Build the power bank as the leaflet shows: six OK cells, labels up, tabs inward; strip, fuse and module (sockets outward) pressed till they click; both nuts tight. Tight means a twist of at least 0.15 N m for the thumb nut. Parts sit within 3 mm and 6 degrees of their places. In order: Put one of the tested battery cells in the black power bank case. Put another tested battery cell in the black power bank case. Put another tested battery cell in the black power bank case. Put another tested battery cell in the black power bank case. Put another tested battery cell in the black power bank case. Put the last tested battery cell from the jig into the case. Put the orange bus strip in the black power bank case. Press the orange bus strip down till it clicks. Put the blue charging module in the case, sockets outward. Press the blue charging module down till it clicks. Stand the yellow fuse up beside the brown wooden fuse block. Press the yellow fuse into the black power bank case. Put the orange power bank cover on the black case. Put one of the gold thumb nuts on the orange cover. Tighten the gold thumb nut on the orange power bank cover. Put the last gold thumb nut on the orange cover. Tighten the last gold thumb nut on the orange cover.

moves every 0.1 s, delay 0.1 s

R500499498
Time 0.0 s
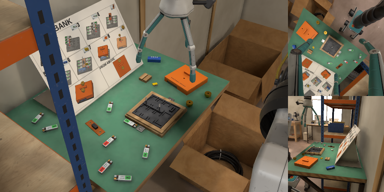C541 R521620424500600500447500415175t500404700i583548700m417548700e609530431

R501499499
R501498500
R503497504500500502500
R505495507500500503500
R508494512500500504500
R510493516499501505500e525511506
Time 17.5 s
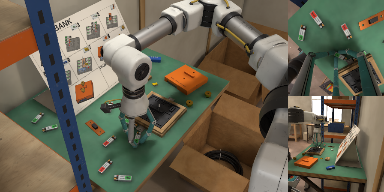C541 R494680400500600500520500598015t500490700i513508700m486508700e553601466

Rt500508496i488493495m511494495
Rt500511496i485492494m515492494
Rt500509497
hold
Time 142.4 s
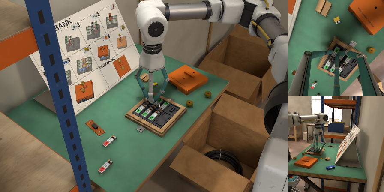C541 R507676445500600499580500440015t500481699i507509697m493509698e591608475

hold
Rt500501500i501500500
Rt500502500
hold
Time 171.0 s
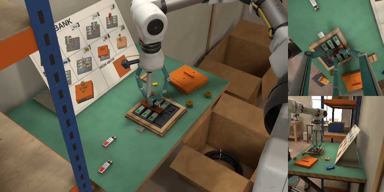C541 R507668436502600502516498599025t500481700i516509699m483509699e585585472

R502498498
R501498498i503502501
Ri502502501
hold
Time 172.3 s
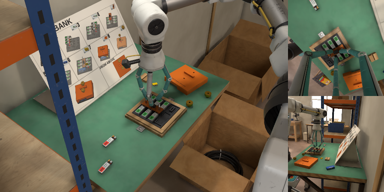C541 R508668436502600502518498598026t500481700i517510700m483509699e586584472

R502499500500520501500
R502500500499523502500i500501500
R501500500499524501500i499500500
R501500499499524501500
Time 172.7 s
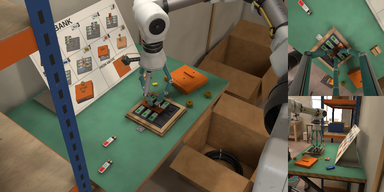C541 R508668436501600501538498593026t500481700i518510700m483509699e587584472

R501501499500521501500
R501502500500516501500t500499500
R502505500
R501507499
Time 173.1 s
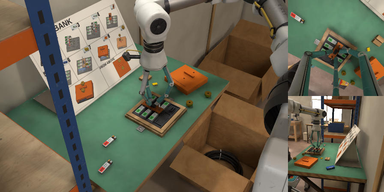C541 R508668436500600500559500581026t500481700i517510700m483509699e588585472

R501508499
R500508498
R500508499
R500506499
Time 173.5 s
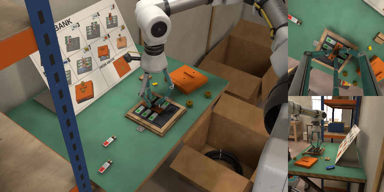C541 R508671437500600500562500579026t500480700i517510700m483509699e588586472

R500504499
R500502498
hold
hold
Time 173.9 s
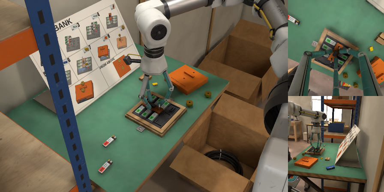C541 R508673437500600500562500579026t500480700i517510700m483509699e588587473

hold
Rt500503500i497498500m502499501
Rt500505500i495497500m504498501
Rt500505500m504498500
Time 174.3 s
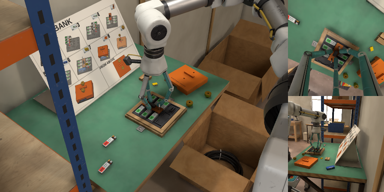C541 R508673436500600500562500579026t500481700i517510700m484509699e588587473

Rt500505500i495497500m506497500
Rt500505500i499500500
Rt500503499i496498498m504498498
Rt500507497i490494496m509494496
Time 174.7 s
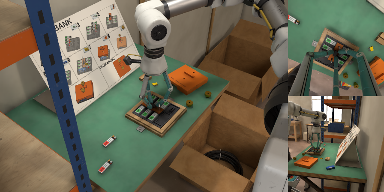C541 R508673436500600500562500579018t500485700i514508700m486508701e588587473

Rt500510496i485491494m514491494
Rt500510496i485491494m514491494
Rt500512496i491490496m510490496
Ri496490497m505490497
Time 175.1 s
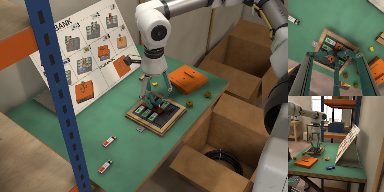C541 R508673437500600500562500579009t500487699i506507698m494507698e588587473

Rt500511496m504490497
Ri496489497m504489497
hold
Rt500512496i497489497m503489497
hold
R500499498i498489498
hold
Ri499489498m502489498
R499500498
R499501498
hold
R499502498
hold
R499503498
